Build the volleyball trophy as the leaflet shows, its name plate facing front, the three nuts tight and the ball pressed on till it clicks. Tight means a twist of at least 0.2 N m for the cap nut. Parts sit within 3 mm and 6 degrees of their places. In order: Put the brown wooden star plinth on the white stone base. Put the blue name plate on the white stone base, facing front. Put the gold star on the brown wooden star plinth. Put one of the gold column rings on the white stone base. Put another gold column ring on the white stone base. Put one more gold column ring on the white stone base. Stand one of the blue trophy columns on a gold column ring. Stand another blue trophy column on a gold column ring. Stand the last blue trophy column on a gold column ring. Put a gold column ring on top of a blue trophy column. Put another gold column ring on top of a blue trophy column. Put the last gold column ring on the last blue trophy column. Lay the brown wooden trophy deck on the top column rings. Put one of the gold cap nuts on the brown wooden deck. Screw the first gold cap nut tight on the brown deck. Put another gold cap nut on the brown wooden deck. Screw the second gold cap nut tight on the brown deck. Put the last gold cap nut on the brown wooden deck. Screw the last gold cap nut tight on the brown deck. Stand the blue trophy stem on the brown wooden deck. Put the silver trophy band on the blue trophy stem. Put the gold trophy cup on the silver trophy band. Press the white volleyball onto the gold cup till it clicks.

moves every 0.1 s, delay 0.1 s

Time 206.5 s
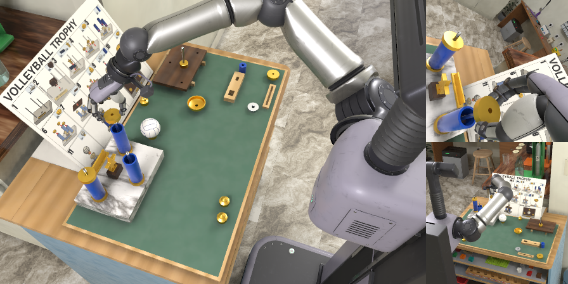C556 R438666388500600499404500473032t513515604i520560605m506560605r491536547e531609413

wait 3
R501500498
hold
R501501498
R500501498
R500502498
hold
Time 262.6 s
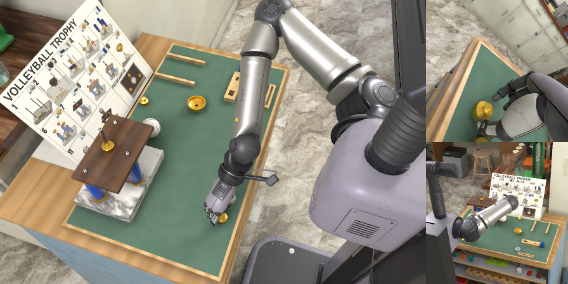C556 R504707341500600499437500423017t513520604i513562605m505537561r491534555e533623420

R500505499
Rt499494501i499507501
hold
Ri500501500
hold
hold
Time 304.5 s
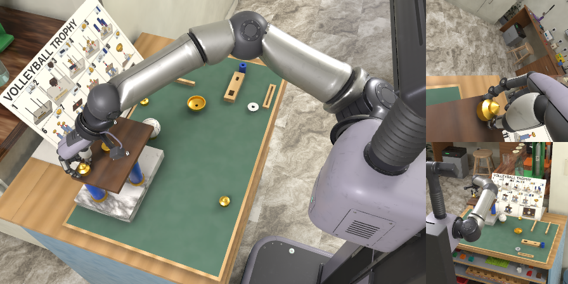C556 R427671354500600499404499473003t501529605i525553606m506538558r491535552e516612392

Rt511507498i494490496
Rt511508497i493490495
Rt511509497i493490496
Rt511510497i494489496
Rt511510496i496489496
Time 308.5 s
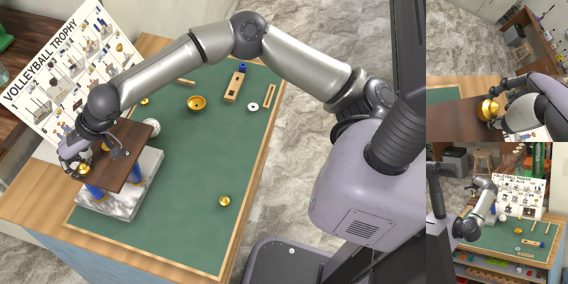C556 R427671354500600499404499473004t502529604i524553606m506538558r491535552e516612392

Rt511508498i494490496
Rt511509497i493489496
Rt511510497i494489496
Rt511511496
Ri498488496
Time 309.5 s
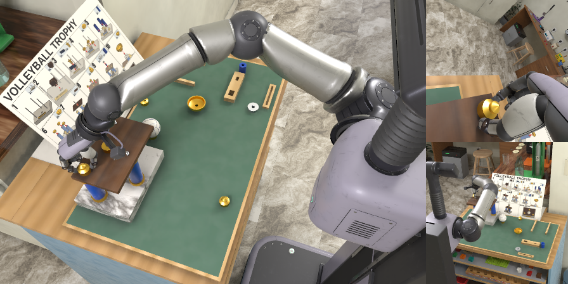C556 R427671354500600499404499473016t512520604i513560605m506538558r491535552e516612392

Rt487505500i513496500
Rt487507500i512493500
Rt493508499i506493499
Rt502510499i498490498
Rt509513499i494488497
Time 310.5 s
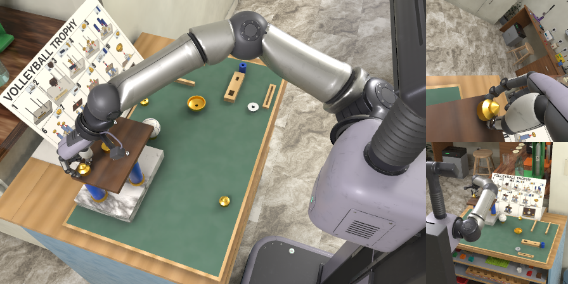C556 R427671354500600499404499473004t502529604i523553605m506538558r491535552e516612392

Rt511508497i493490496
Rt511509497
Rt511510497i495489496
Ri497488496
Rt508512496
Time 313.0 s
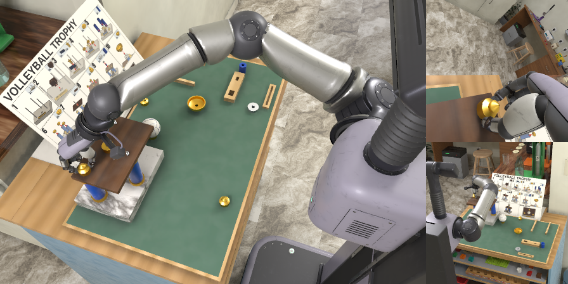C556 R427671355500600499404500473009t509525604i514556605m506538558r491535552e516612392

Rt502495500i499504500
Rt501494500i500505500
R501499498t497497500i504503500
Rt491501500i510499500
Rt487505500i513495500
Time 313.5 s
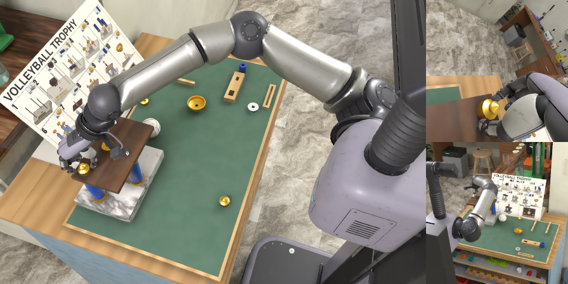C556 R427671354500600499404499473017t510520604i515561605m506538558r491535552e516612392

Rt488507500i512493500
Rt495508500i505492499
Rt503511499i497490498
Rt510513499i493488497
Rt511508499
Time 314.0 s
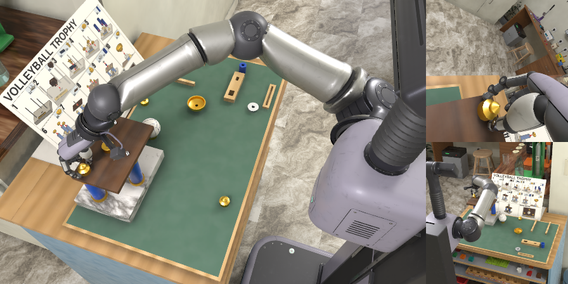C556 R427671354500600499404500473002t499530604i526552605m506538558r491535552e516612391

R501499500i494490497
Rt510507499
Rt510507498i493490496
Rt511508498
Rt511509497i493490496
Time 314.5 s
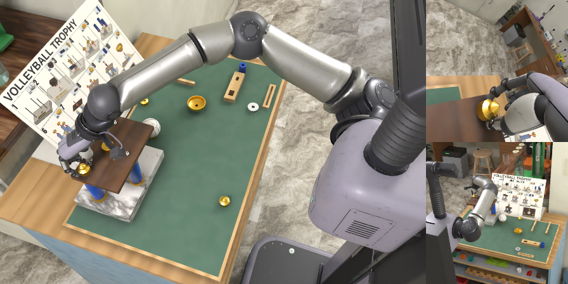C556 R427671354500600499404499473006t504527604i521554605m506538558r491535552e516612392

Rt511510497
Rt510511496i495489496
Rt509511496
Rt504498500i497501500
Rt503496500i499503500
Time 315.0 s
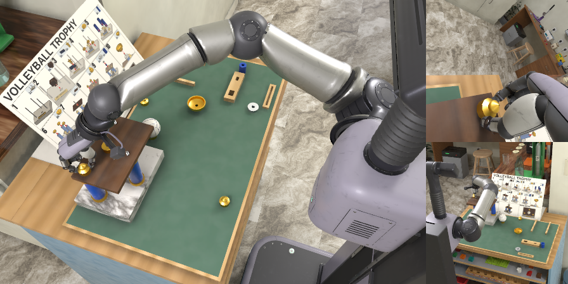C556 R427671355500600499404499473010t510524604i513556605m506538558r491535552e516612392

Rt502494500i500505500
Rt499496500i502504500
Rt492499500i507501500
Rt487504500i512497500
Rt487507500i513493500
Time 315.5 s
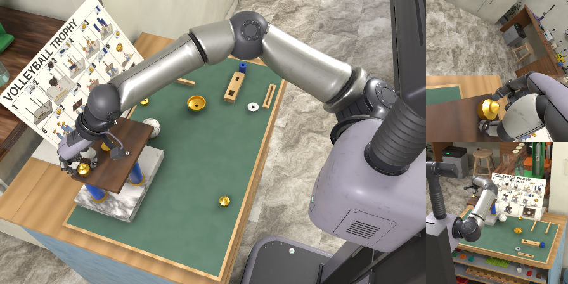C556 R427671354500600499404499473017t507519604i517561605m506538558r491535552e516612392

Rt492508500i508492500
Rt500510500i500491499
Rt508512499i494488497
Rt511513498i493487496
Rt511507499i494490497
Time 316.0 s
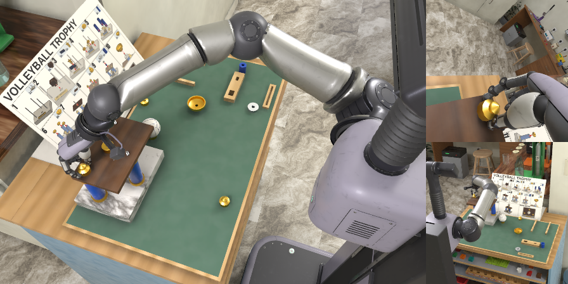C556 R427671354500600499404500473002t499530605i526552605m506538558r491535552e516612391

hold
Rt511506498i494490496
Rt511507498i494490496
Rt511508497i493490495
Rt511509497i493489496
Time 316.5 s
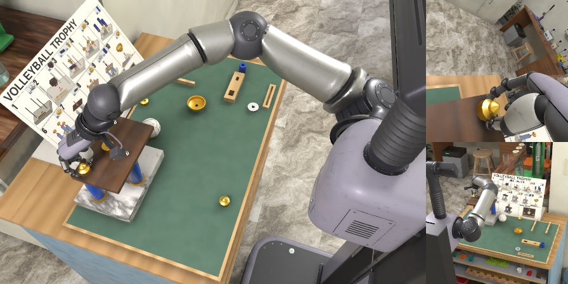C556 R427671354500600499404499473006t504527604i522554605m506538558r491535552e516612392

Rt511510496
Ri497488496
Rt509512496
Rt503497500i498502500
Rt502494500i499505500
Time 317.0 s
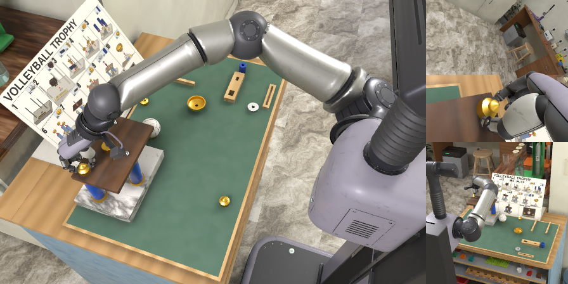C556 R427671355500600499404499473009t511525604i513556605m506538558r491535552e516612392

Rt500495500i500505500
Rt496497500i505503500
Rt489502500i510498500
Rt486506500i513494500
Rt489508500i510493500
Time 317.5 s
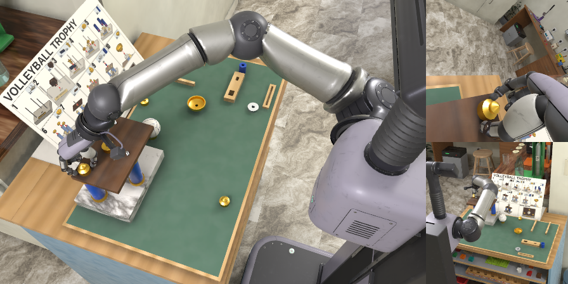C556 R427671354500600499404500473014t502521604i522558605m506538558r491535552e516612392

Rt497509500i503492499
Rt506511499i497490498
Rt510513498i493487496
Rt511507499i494489497
Ri494490497
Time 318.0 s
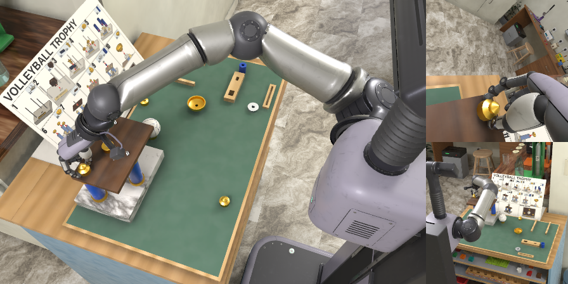C556 R427671354500600499404499473002t500530604i525553605m506538558r491535552e516612391

Rt510506499
Rt510507498i494490496
Rt511508498i494490496
Rt511509497i493490496
Rt511510497i494489496
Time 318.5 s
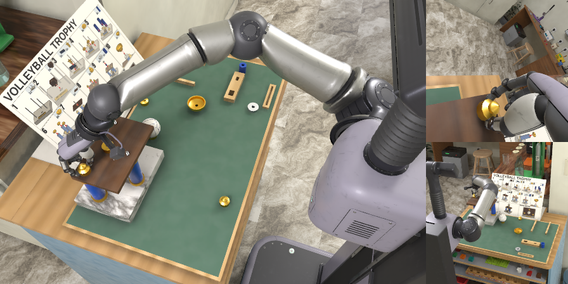C556 R427671354500600499404499473007t504527604i520555605m506538558r491535552e516612392

Rt510511496i495488496
Rt509511496
Rt504498500i498501500
Rt502495500i499504500
Rt501495500i500505500
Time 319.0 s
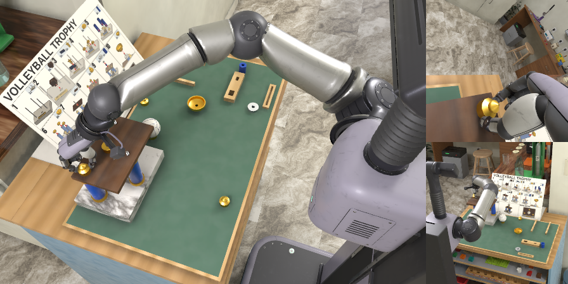C556 R427671354500600499404499473012t511523604i512558605m506538558r491535552e516612392

Rt498497500i503503500
Rt492500500i509500500
Rt487504500i513496500
Rt487507500i512494500
Rt493508500i506493500
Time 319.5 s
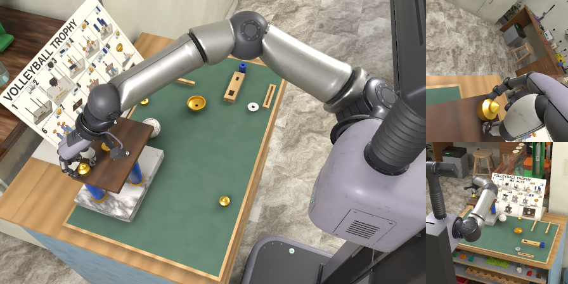C556 R427671354500600499404500473014t502522605i523558605m506538558r491535552e516612392

Rt503510499i499490498
Rt509513499i494488497
Rt510512498i493487496
Rt510507499i494490497
Rt510506499i494490497
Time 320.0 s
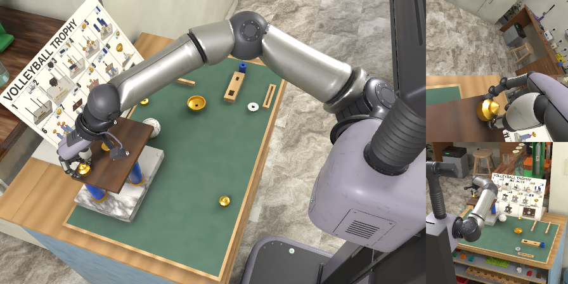C556 R427671354500600499404499473002t500530604i525553605m506538558r491535552e516612391

Rt511506498i494490496
Rt511507498i494490496
Rt511508497i494490496
Rt511509497i494489496
Rt511510496i495489496
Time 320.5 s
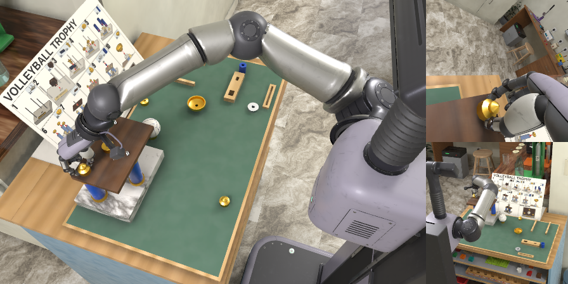C556 R427671354500600499404499473008t506526604i518555605m506538558r491535552e516612392

Ri496488496
Rt508512496
Rt503497500i498503500
Rt502494500i500506500
Rt500495500i502505500
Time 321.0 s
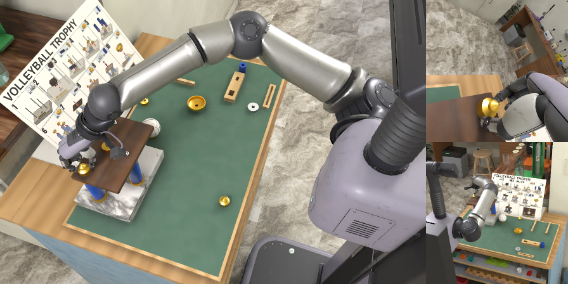C556 R427671355500600499404499473012t511523604i512557605m506538558r491535552e516612392

Rt494498500i506502500
Rt488502500i511497500
Rt486506500i513494500
Rt490508500i509493500
Rt499510500i502492499
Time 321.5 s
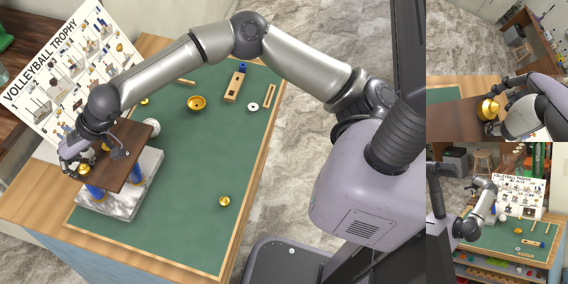C556 R427671354500600499404500473010t497524604i527556605m506538558r491535552e516612392

Rt507512499i495489497
Rt511513498i493487496
Rt511507499i494490497
hold
Rt510506499i494490497
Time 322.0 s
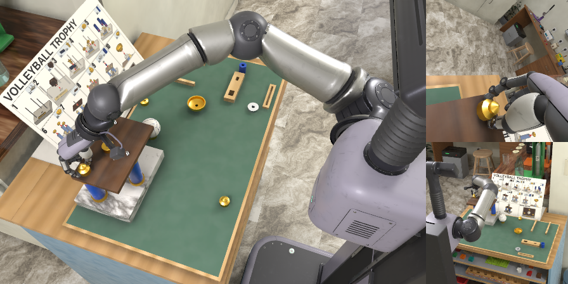C556 R427671354500600499404499473004t501529604i525553605m506538558r491535552e516612392

Rt510507498i493490496
Rt511508497
Rt511509497i494489496
Rt511510496i495489496
Rt510511496
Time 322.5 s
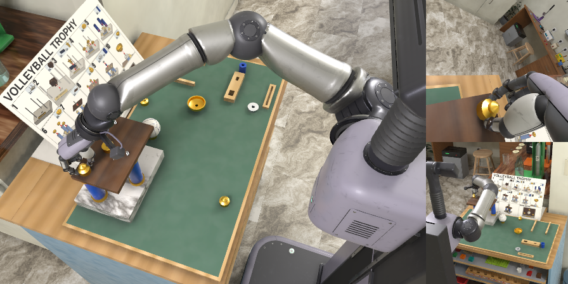C556 R427671354500600499404499473008t507526604i516556605m506538558r491535552e516612392

Ri498488496
Rt504498500i498501500
Rt503495500i499505500
Rt502494500i500505500
Rt497497500i504503500
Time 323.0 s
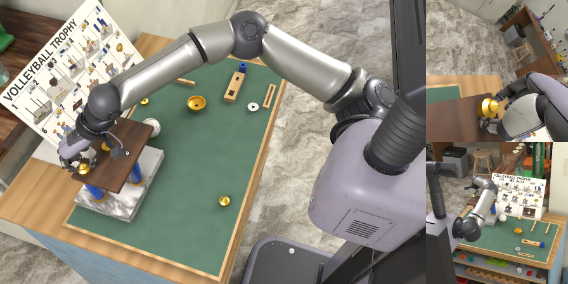C556 R427671354500600499404499473015t512521604i513560605m506538558r491535552e516612392

Rt490501500i509499500
Rt486505500i513495500
Rt488507500i512493500
Rt495508500i505492499
Rt504511499i498490498
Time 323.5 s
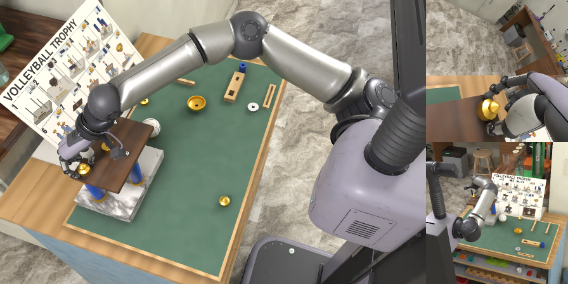C556 R427671354500600499404500473008t497525604i528554605m506538558r491535552e516612392

Rt510513499i493488497
Rt511508499i493489497
Ri494490497
Rt510506499i494490497
Rt510507498
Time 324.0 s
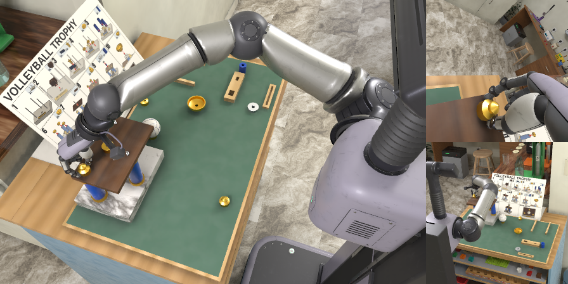C556 R427671354500600499404499473004t502529604i524553605m506538558r491535552e516612392

Rt511508498i493490496
Rt511509497i493490496
Rt511509497
Rt511511496i496489496
Ri497488496
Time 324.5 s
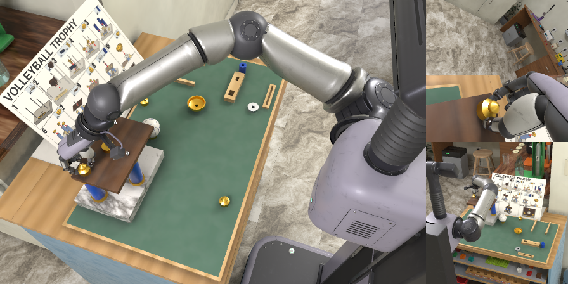C556 R427671354500600499404499473009t508525604i516556605m506538558r491535552e516612392

Rt504498500i496501500
Rt503496500i498503500
Rt502495500i500505500
Rt499496500i502504500
Rt493499500i508501500
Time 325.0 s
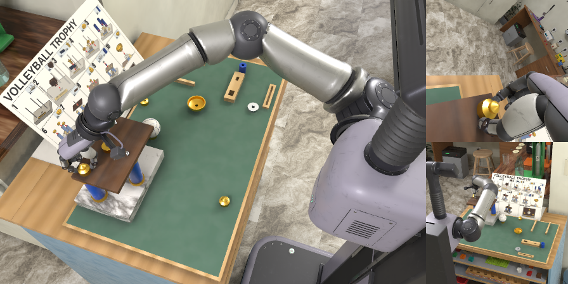C556 R427671354500600499404499473016t512520604i513560605m506538558r491535552e516612392

Rt487503500i512497500
Rt487507500i513493500
Rt492508500i508492500
Rt500510500i500491499
Rt508512499i494488497
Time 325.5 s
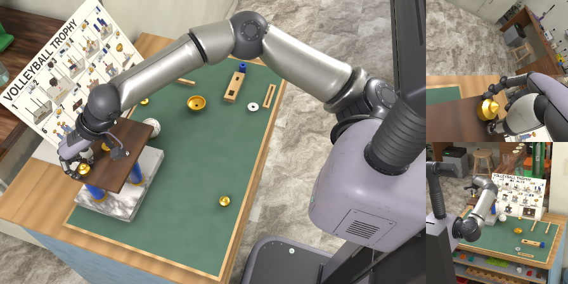C556 R427671354500600499404499473006t498527604i527553605m506538558r491535552e516612392

Rt510513498i492487496
Rt511507499i494490497
hold
Rt511506498i495490496
Rt511507498i494490496
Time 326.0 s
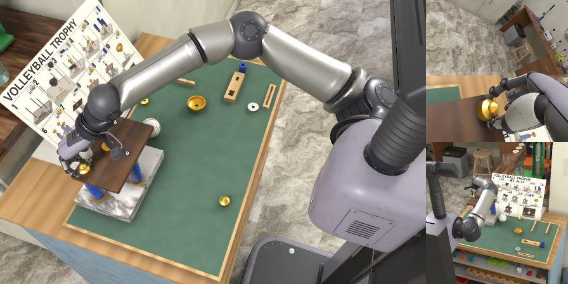C556 R427671354500600499404499473004t502529604i524553606m506538558r491535552e516612392

Rt511508497i493490495
Rt511509497i493489496
Ri494489496
Rt509511496
Rt508512496
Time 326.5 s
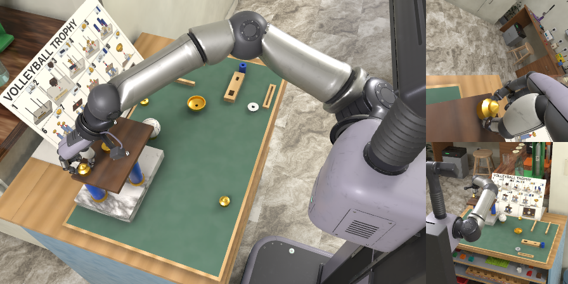C556 R427671354500600499404499473009t509525604i514556605m506538558r491535552e516612392

Rt503497500i498502500
Rt502495500i499505500
Rt500495500i500505500
Rt496497500i505503500
Rt490501500i511499500
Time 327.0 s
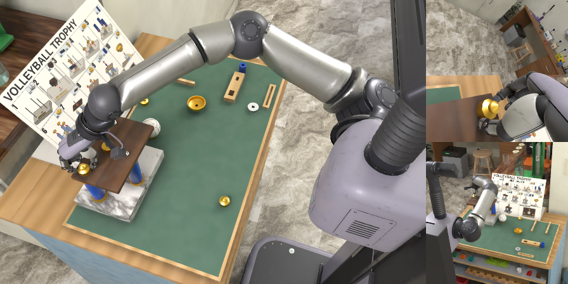C556 R427671354500600499404499473017t510520604i514561605m506538558r491535552e516612392

Rt486505500i513494500
Rt489508500i510492500
Rt497509500i503492499
Rt506512499i497490498
Rt510513498i493487496
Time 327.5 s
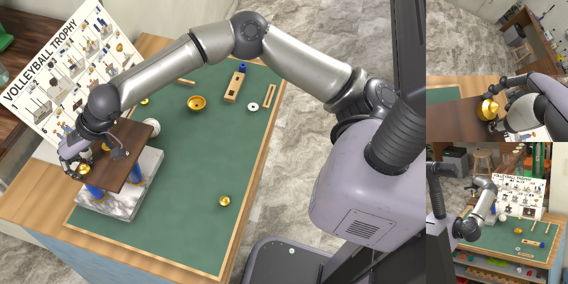C556 R427671354500600499404499473003t499529604i527553605m506538558r491535552e516612391

Rt511507499i494489497
Ri494490497
Rt510506499i494490497
Rt510507498i493490496
Rt511508498
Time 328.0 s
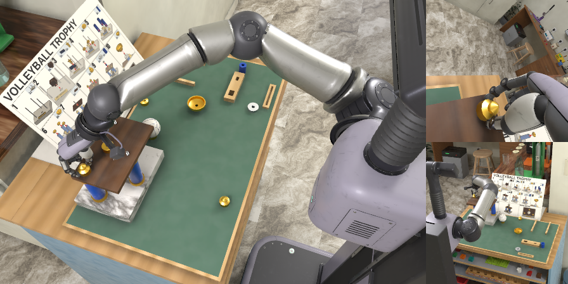C556 R427671354500600499404499473005t502528604i523554605m506538558r491535552e516612392

Rt511509497i494490496
Rt511510497i495489496
Rt510511496i495489496
Rt509512496
Rt504498500i498501500
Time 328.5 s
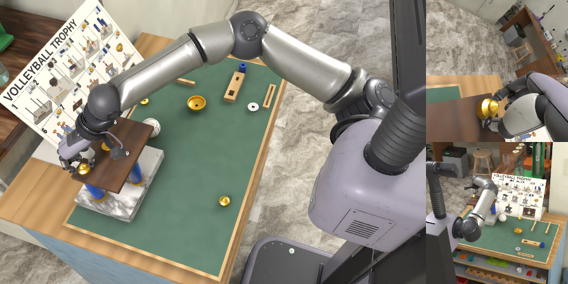C556 R427671354500600499404499473009t510525604i513556605m506538558r491535552e516612392

Rt502496500i499504500
R501499498t501495500i500505500
Rt498497500i503503500
Rt492500500i509500500
Rt487504500i513496500
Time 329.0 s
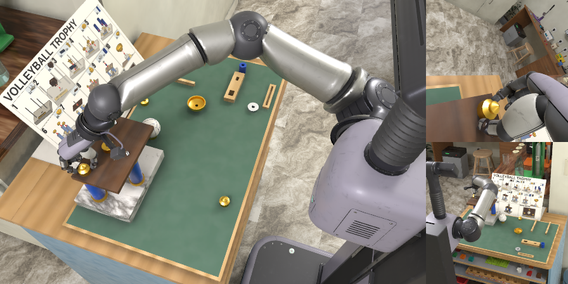C556 R427671354500600499404499473017t509520604i516560605m506538558r491535552e516612392

Rt487507500i512493500
Rt493508499i506493499
Rt502510499i498491498
Rt509512499i494488497
Rt510512499i493487497
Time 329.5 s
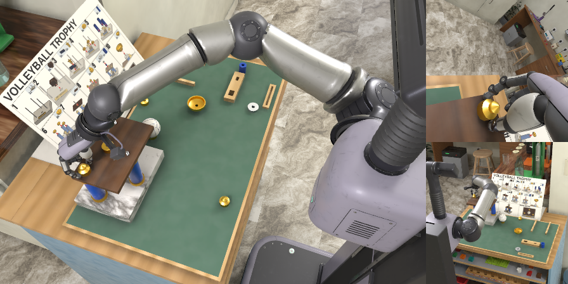C556 R427671354500600499404500473003t499530604i526553605m506538558r491535552e516612391

Rt510507499i494490497
Rt510507499
Rt511507498i494490496
Rt511508498i494490496
Rt511508497i494490496
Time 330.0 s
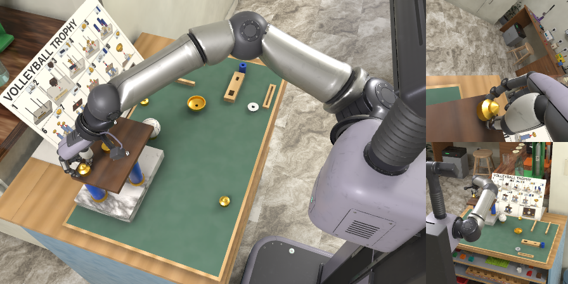C556 R427671354500600499404499473005t503528604i522554605m506538558r491535552e516612392

Rt511509497i494489496
Rt511510496
Ri497488496
Rt508512496
Rt502497500i498503500
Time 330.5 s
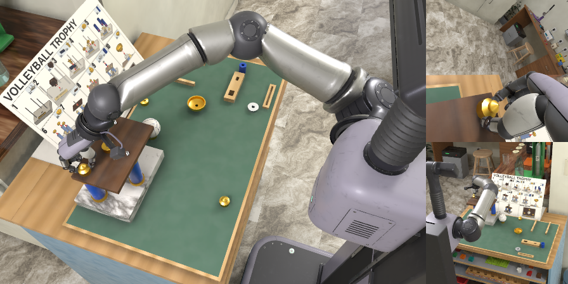C556 R427671355500600499404499473009t511525604i513555605m506538558r491535552e516612392

Rt501494500i499506500
Rt499495500i501505500
Rt494498500i506502500
Rt489502500i512498500
Rt487506500i514494500
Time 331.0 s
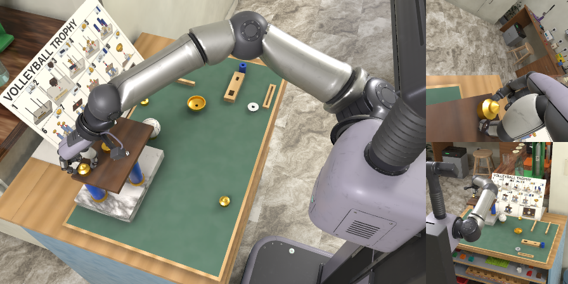C556 R427671354500600499404500473016t506520604i518560605m506538558r491535552e516612392

Rt491508500i510493500
Rt499509500i502491499
Rt506512499i495489498
Rt510513498i492487496
Rt510507499i493490497
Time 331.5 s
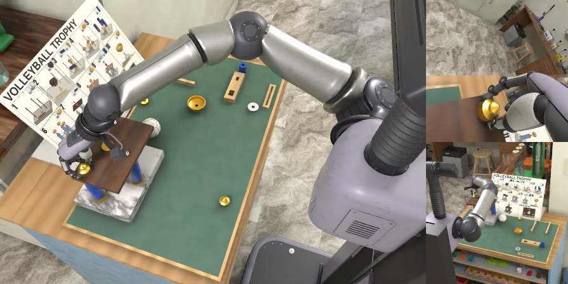C556 R427671354500600499404500473002t500530604i525552605m506538558r491535552e516612391

Rt510506499
Rt511507499
Rt510508498i494490496
Rt511508497i494490496
Rt511509497i494489496
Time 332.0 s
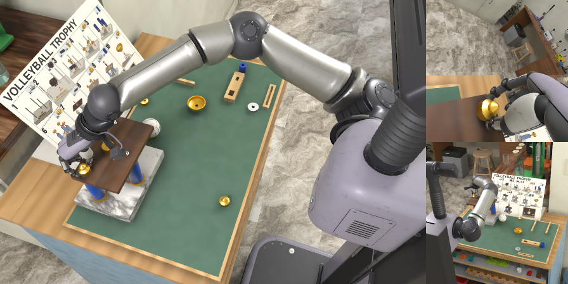C556 R427671354500600499404499473006t504527604i520555605m506538558r491535552e516612392

Rt511510497i495489496
Rt510511496i496488496
hold
Rt503496500i498503500
Rt502493500i499507500
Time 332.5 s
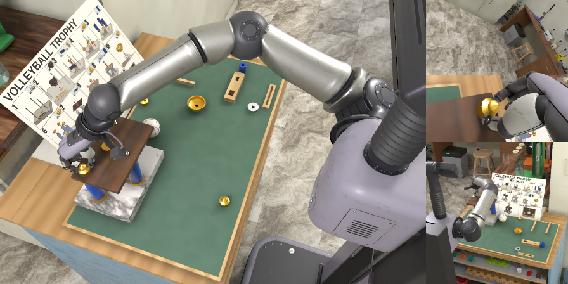C556 R427671355500600499404500473008t511526604i513554605m506538558r491535552e516612392

Rt501493500
Rt496496500i503504500
Rt490500500i509500500
Rt486505500i513495500
Rt488507500i512493500
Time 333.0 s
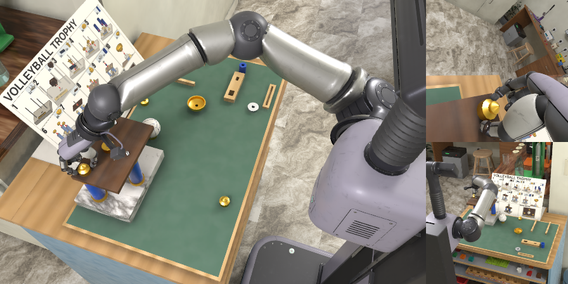C556 R427671354500600499404500473015t503521604i521559605m506538558r491535552e516612392

Rt495508500i505492500
Rt504511500i497490499
Rt510513499i493488497
Rt511508500
hold
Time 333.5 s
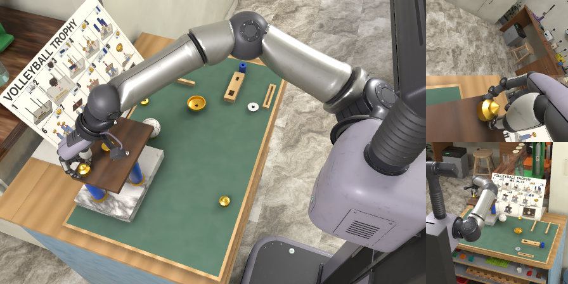C556 R427671354500600499404499473002t500530604i525552605m506538558r491535552e516612391

Rt511506499i495490497
Rt511507498i494490496
Rt511508497i493490496
Rt511508497i493490496
Rt511510497i494489496
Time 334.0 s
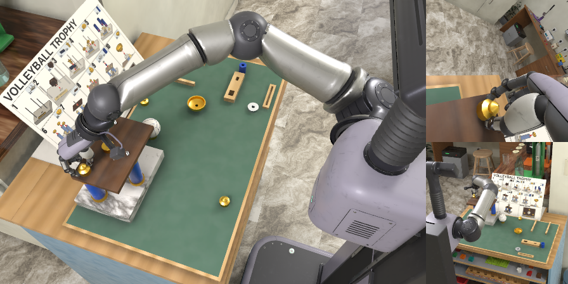C556 R427671354500600499404499473007t505527604i519555606m506538558r491535552e516612392

Rt510511496i495489496
Rt509511496
Rt503496500i497502500
Rt503494500i499505500
Rt502492500i499507500
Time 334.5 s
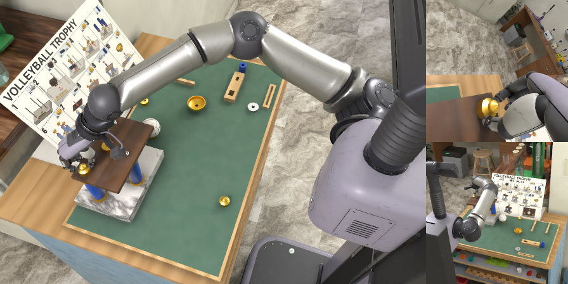C556 R427671355500600499404499473009t510525604i513555605m506538558r491535552e516612392

Rt499495500i502505500
Rt493499500i507501500
Rt488503500i512497500
Rt487507500i513494500
Rt492508500i508493500
